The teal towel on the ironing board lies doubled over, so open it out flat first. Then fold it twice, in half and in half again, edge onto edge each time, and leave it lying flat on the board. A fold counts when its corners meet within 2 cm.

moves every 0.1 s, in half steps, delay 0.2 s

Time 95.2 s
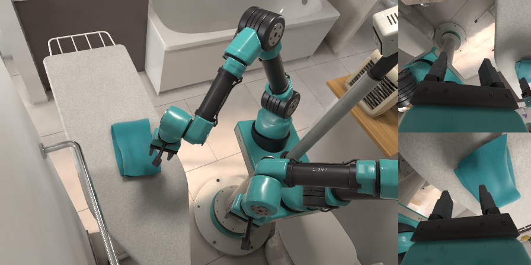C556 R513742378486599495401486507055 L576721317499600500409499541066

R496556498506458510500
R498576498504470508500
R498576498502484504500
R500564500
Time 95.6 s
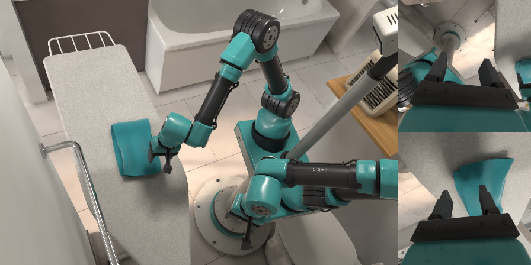C556 R512751378481598494406480472055 L576721317499600500409499541066

R500548500
R500532502
R500518500
R500506500
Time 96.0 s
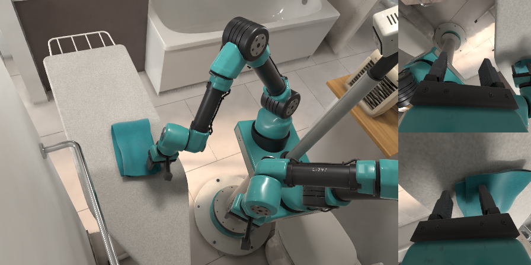C556 R511764378480598494408479468055 L576721317499600500409499541066

hold
hold
hold
R502502504498504508474
R504500506496510516500
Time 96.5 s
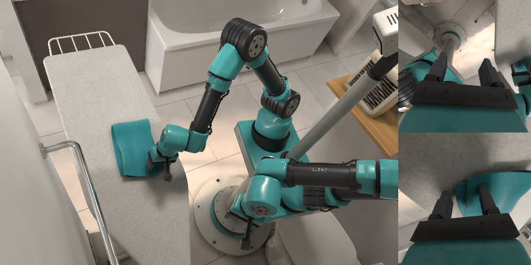C556 R512765378480598494408479468055 L576721317499600500409499541066

R504500506494510514500
R504500504494506510500
R502500504496504506500
hold
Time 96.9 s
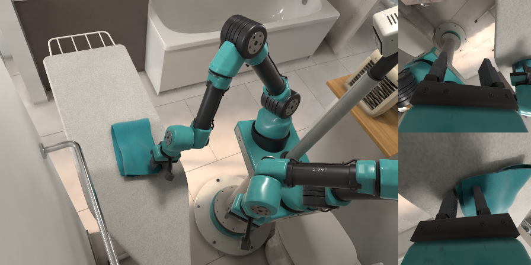C556 R512765378471595493408470473032 L576721317499600500409499541066

R500502500500500500500
hold
hold
hold
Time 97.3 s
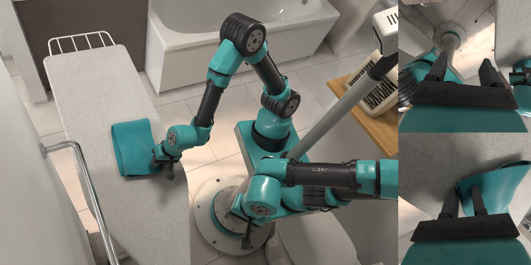C556 R512765379468595492409467475030 L576721317499600500409499541066

R510476504
R518452508500502498500
R522442498496512492500
R522444484494524486500
R524454474492534482500
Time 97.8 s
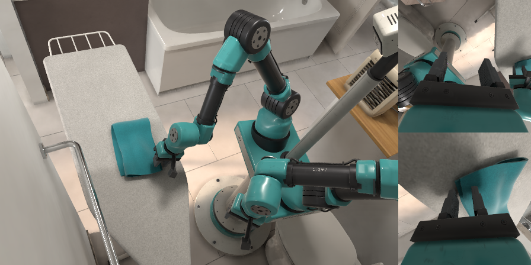C556 R514760380469595492408468476029 L576721317499600500409499541066

R522468466492540478500
R518480460492546476500
R516490458494548478500
R514494458498550480500
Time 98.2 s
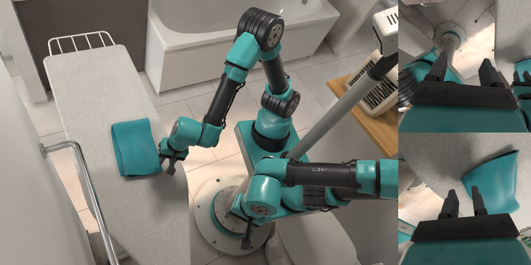C556 R519750375479598492402479500029 L576721317499600500409499541066

R510496460500550484500
R508498460500550486500
R508496458500550486500
R508498458502550488500
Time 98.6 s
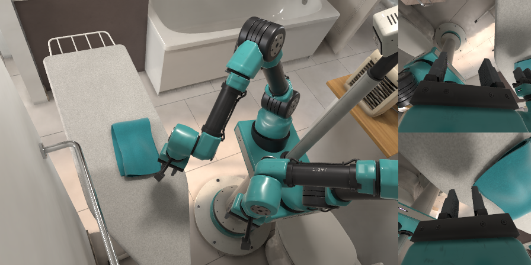C556 R522748366491599495407494537029 L576721317499600500409499541066

R506498460504550490500
R504500464504544494500
R500500472504536496500
R500500484502522498500
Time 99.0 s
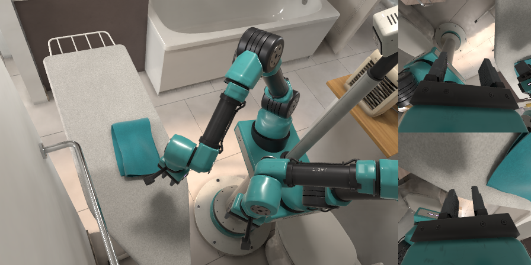C556 R524748357499600498428500569029 L576721317499600500409499541066

R500500494500508500500
hold
hold
R498502504502512508540
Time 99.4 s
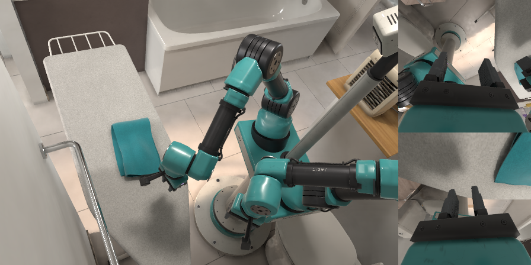C556 R524748353500600500441500581029 L576721317499600500409499541066

R494504510506524516540
R492508516508534524540
R492508518506540530540
R492508518504542532540
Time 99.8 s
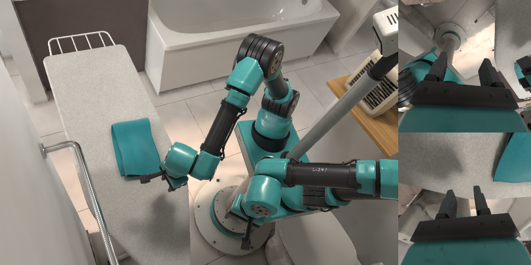C556 R523748354494600503449495586041 L576721317499600500409499541066

R490508518504544534535
R490508520500544534500
R492506520498542536500
R490506520496540536500
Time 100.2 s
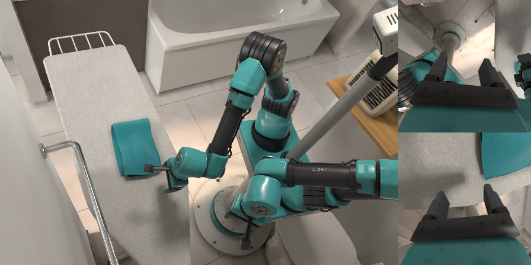C556 R521750358473595512481482596077 L576721317499600500409499541066

R490506518494538538500
R490506518490538538500
R492506516490536538500
R494506516490530534500
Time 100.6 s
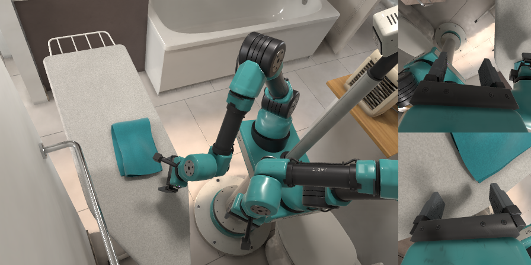C556 R519751362453585521515484598094 L576721317499600500409499541066

R496504512490522528500
R496502508494512516500
hold
hold
